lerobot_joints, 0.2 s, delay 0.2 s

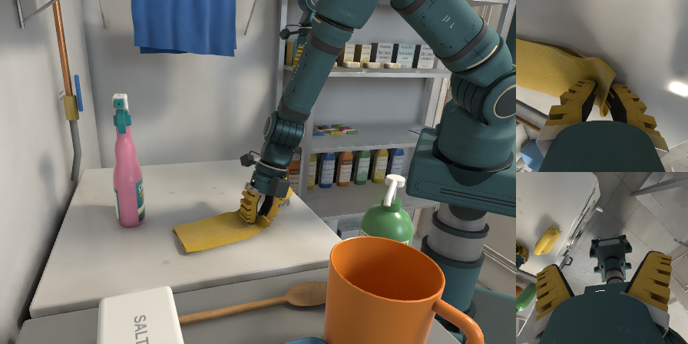R joints -29 34 2 94 -20 64 41, 510 29 295, 0 0 -100, 0 -100 0, 87. L joints 36 37 4 116 -95 24 19, 453 442 17, 17 24 -96, -54 -79 -29, 13. Torso joints 155. Camera 154 1051 375, 41 -84 -35, -89 -45 4
{"right_j1.pos": -28.7, "right_j2.pos": 33.8, "right_j3.pos": 2.0, "right_j4.pos": 94.1, "right_j5.pos": -20.4, "right_j6.pos": 64.2, "right_j7.pos": 41.4, "right_grip.pos": 100, "left_j1.pos": 36.3, "left_j2.pos": 37.2, "left_j3.pos": 3.6, "left_j4.pos": 116.4, "left_j5.pos": -95.0, "left_j6.pos": 23.5, "left_j7.pos": 19.4, "left_grip.pos": 15, "t1.pos": 154.8}

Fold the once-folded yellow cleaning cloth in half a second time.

{"right_j1.pos": -28.7, "right_j2.pos": 33.9, "right_j3.pos": 2.0, "right_j4.pos": 93.8, "right_j5.pos": -20.4, "right_j6.pos": 64.4, "right_j7.pos": 41.4, "right_grip.pos": 100, "left_j1.pos": 35.8, "left_j2.pos": 37.7, "left_j3.pos": 3.2, "left_j4.pos": 117.6, "left_j5.pos": -104.9, "left_j6.pos": 25.2, "left_j7.pos": 29.2, "left_grip.pos": 9, "t1.pos": 154.6}
